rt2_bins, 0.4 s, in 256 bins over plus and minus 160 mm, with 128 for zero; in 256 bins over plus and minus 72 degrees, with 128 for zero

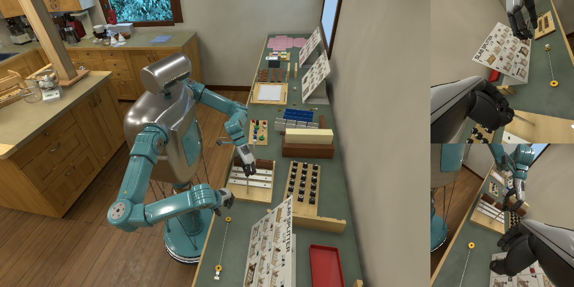R 374 -359 1073, 0 0 -100, 42 91 0, 32, tips 15 23 125, 21 71 126, 4 70 125. L 430 -118 1047, 2 1 -100, -71 71 -1, 13, tips 15 -32 124, 21 -59 125, 4 -61 125. Base. Camera 566 -921 1893, -25 73 -63, 96 25 -9

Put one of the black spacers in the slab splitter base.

0 128 128 128 128 128 128 168 128 128 128 128 128 128 128 128 128 128 128 125 128 128 128 255 128 128 128 128 128 128 128 128 128 128 128 128
